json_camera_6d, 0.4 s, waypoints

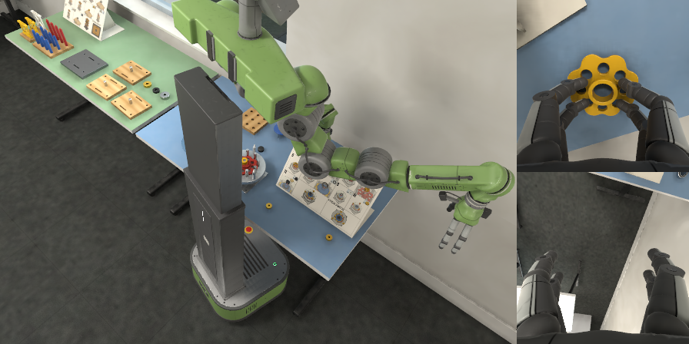R 604 176 1212, -4 63 78, 44 -69 57, 126, tips 18 -74 147, 18 74 147, -18 74 147, -18 -74 147. L 301 -107 1945, -4 62 78, -38 -73 57, 43, tips 19 30 147, 18 -30 146, -18 -29 146, -18 29 146. Base. Camera 1462, 4 -62 -78
{"right": {"position": [0.604, 0.176, 1.212], "rotation": [-0.898, -0.363, 0.249, 0.439, -0.691, 0.575], "gripper": 0.126, "thumb": [0.018, -0.074, 0.147], "index": [0.018, 0.074, 0.147], "middle": [-0.018, 0.074, 0.147], "ring": [-0.018, -0.074, 0.147]}, "left": {"position": [0.301, -0.107, 1.945], "rotation": [-0.922, 0.276, -0.269, -0.384, -0.730, 0.565], "gripper": 0.043, "thumb": [0.019, 0.030, 0.147], "index": [0.018, -0.030, 0.146], "middle": [-0.018, -0.029, 0.146], "ring": [-0.018, 0.029, 0.146]}, "base": [0.000, 0.000, 0.000]}

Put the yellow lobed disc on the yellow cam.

{"right": {"position": [0.604, 0.176, 1.212], "rotation": [-0.898, -0.363, 0.249, 0.439, -0.691, 0.574], "gripper": 0.126, "thumb": [0.018, -0.074, 0.147], "index": [0.018, 0.074, 0.147], "middle": [-0.018, 0.074, 0.147], "ring": [-0.018, -0.074, 0.147]}, "left": {"position": [0.300, -0.105, 1.947], "rotation": [-0.923, 0.275, -0.270, -0.383, -0.730, 0.566], "gripper": 0.040, "thumb": [0.019, 0.027, 0.147], "index": [0.018, -0.027, 0.147], "middle": [-0.018, -0.027, 0.147], "ring": [-0.018, 0.028, 0.147]}, "base": [0.000, 0.000, 0.000]}
